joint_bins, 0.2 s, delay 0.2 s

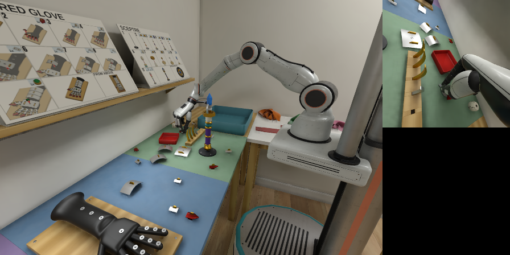R joints 7 55 73 31 60 -121, 750 48 808, 0 0 -100, 39 92 0, 0, tips 20 59 176, 24 73 178, 9 64 89, -14 61 79, -31 59 72. Torso joints 534. Base. Camera 46 914 1281, 55 -75 -37, -81 -59 0

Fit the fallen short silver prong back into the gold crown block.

128 128 128 127 128 130 0 128 128 128 128 128 128 128 128 128 128 128 128 128 128 128 128 128 128 128
